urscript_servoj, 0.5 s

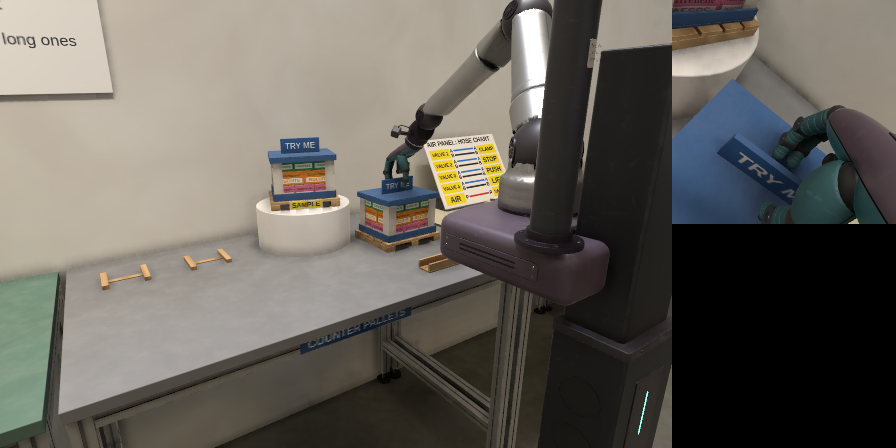R joints 42 45 34 90 -24 18 -7, 638 -138 1004, -2 1 -100, 100 6 -1, 40, tips 15 19 124, 24 74 125, 6 74 125, -10 40 66, -21 39 60. Torso joints 758. Base. Camera -390 695 1275, 82 -48 -29, -51 -86 -3
servoj([0.7391, 0.7892, 0.5914, 1.5702, -0.4214, 0.3104, -0.1137])
rq_move(149)
set_thumb([0.015, 0.019, 0.124])
set_index([0.024, 0.074, 0.125])
set_middle([0.006, 0.074, 0.125])
set_ring([-0.010, 0.040, 0.066])
set_little([-0.021, 0.039, 0.060])
set_torso([0.758])
set_base([0.000, 0.000, 0.0000])

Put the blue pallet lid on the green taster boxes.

servoj([0.7565, 0.7519, 0.6212, 1.5617, -0.4031, 0.3596, -0.1213])
rq_move(148)
set_little([-0.021, 0.039, 0.059])
